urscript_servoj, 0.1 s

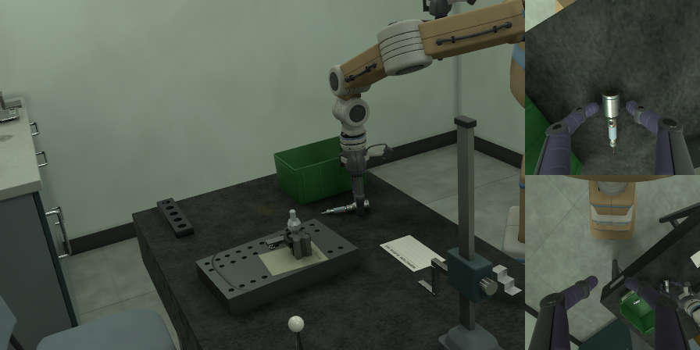R joints 126 -11 -89 90 -83 35 103, 284 14 309, 0 0 -100, 0 100 0, 39, tips 0 -30 146, 0 25 146. L joints 87 30 -115 75 -63 4 69, 439 301 20, 0 0 -100, -38 93 0, 40, tips 0 28 146, 0 -28 146. Torso joints 580. Camera 30 1615 698, 41 -83 -39, -91 -39 -13
servoj([2.1968, -0.1949, -1.5543, 1.5658, -1.4553, 0.6049, 1.8011]) # right
rq_move(177) # right
set_thumb([0.000, -0.030, 0.146]) # right
set_index([0.000, 0.025, 0.146]) # right
servoj([1.5167, 0.5157, -2.0107, 1.3057, -1.1022, 0.0677, 1.2052]) # left
rq_move(175) # left
set_thumb([0.000, 0.028, 0.146]) # left
set_index([0.000, -0.028, 0.146]) # left
set_torso([0.580])

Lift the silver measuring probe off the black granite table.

servoj([2.1971, -0.1884, -1.5482, 1.5774, -1.4578, 0.6047, 1.8073]) # right
rq_move(167) # right
set_thumb([0.000, -0.030, 0.147]) # right
set_index([0.000, 0.030, 0.147]) # right
rq_move(174) # left
set_thumb([0.000, 0.029, 0.146]) # left
